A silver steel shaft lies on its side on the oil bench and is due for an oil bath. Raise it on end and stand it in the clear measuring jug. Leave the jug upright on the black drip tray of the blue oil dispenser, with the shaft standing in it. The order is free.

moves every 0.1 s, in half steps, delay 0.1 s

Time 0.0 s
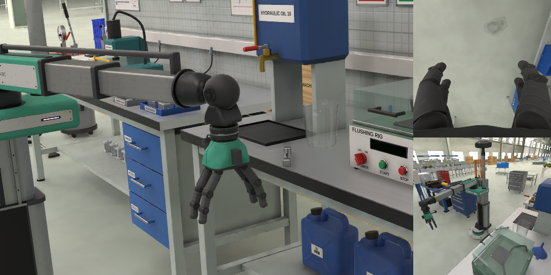C514 R507625580500600500586500550126t518426647i518574647m482574647r482426647e489563597

hold
R500506500
R500518500e500518500
R500528500e500528500
R500528500e500526500
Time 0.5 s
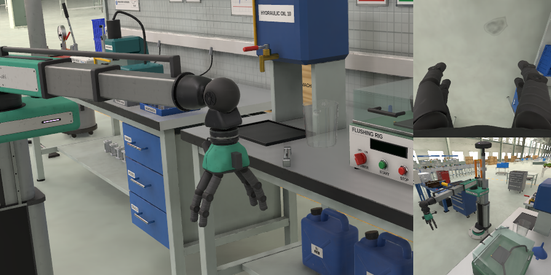C514 R507628580500600500586500550126t518426647i518574647m482574647r482426647e489567597

hold
hold
hold
hold
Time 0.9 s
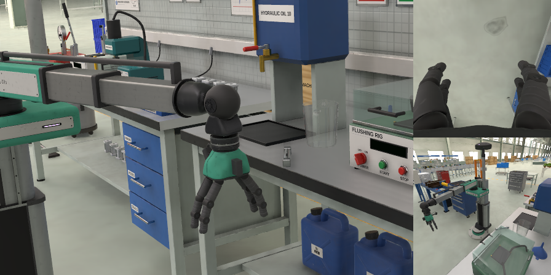C514 R507630580500600500586500550126t518426647i518574647m482574647r482426647e489569597

R504502513498502498500
R509502528495506495500
R517500550494510491500
R523498570492512486500
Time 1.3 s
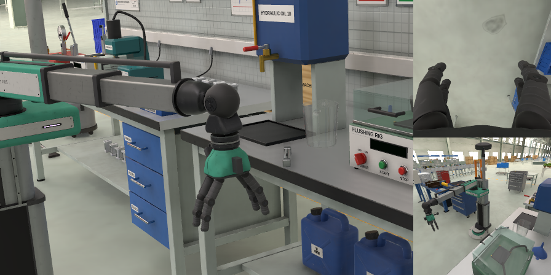C514 R510630586504600497588498547126t518426647i518574647m482574647r482426647e488569604

R528496591489516482500
R531492604490520480500
R534490610492520476500
R536490611495520475500
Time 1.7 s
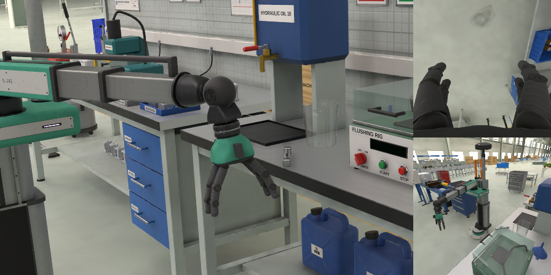C514 R517629608518598488593487534126t518426647i518574647m482574647r482426647e485569630

R536488613499520473500
R538486613501520472500
R536484611505518472500
R536482611507516473500
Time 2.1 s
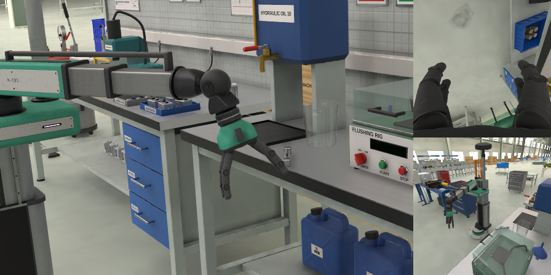C514 R525626633536592485592468520126t518426647i518574647m482574647r482426647e482569654

R536482609509516473500
R536480611513516474500
R534480608517516475500
R534478608519514475500
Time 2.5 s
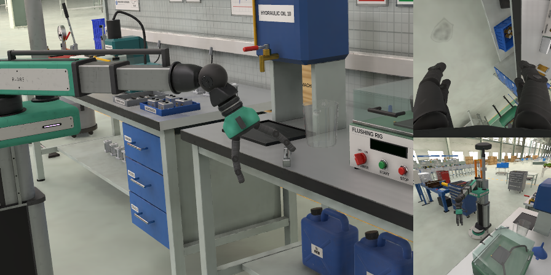C514 R533621657551585488586449504126t518426647i518574647m482574647r482426647e479569675

R536478609521514477500
R536478609522512480500
R536478609524512480500
R534480608526510481500
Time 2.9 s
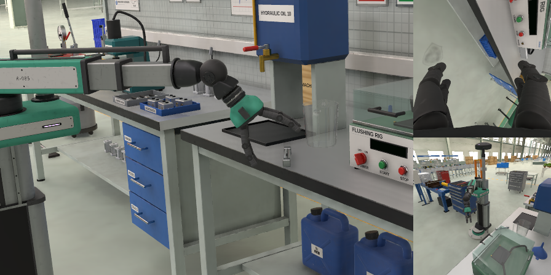C514 R542616682563577495576437486126t518426647i518574647m482574647r482426647e479569692

R536482609528510483500
R537482607531510488500
R536482609532508490500
R536482609532508492500
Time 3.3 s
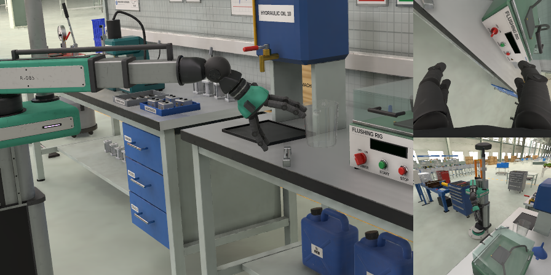C514 R550612707571570507568435465126t518426647i518574647m482574647r482426647e482569707

R538484609532508494500
R538486609533506498500
R538488609535506500500
R536488609534506502500
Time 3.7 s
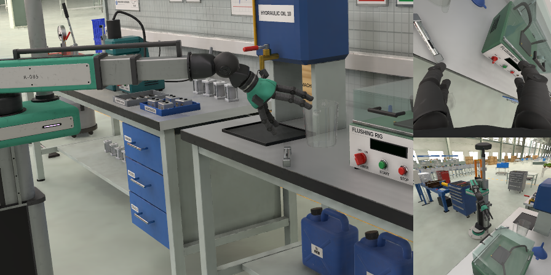C514 R558609732573566519564445446126t518426647i518574647m482574647r482426647e488569722

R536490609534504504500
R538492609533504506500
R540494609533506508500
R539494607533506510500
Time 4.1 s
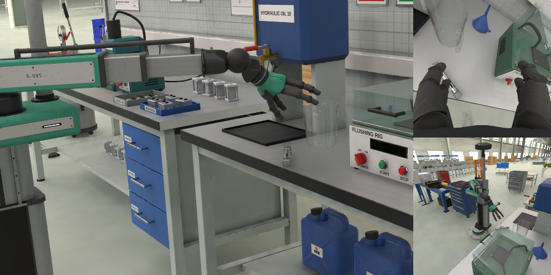C514 R566607757571563532563464431126t518426647i518574647m482574647r482426647e498569737

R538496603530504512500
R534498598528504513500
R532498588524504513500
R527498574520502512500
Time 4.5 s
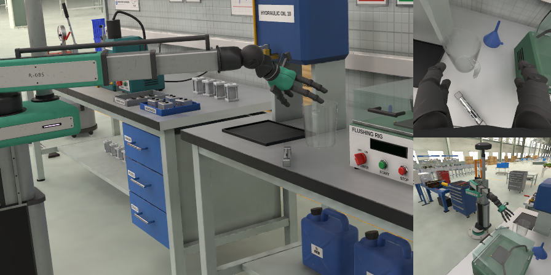C514 R574607779566562542563486423126t518426647i518574647m482574647r482426647e508569750

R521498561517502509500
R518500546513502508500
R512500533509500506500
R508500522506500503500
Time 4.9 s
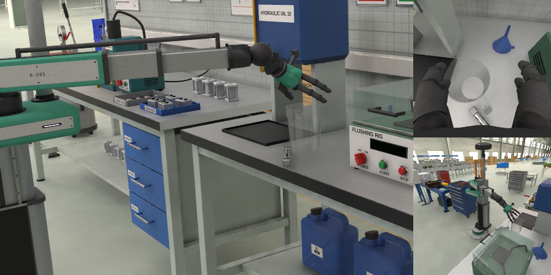C514 R578607790562562548562498422126t518426647i518574647m482574647r482426647e515569757

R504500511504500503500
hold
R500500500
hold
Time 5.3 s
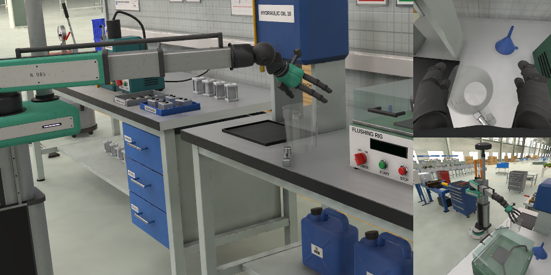C514 R578607791562562549562500422126t518426647i518574647m482574647r482426647e516569758

hold
hold
R495500503500496500500
R490500510500492500500
R482504521498484502500
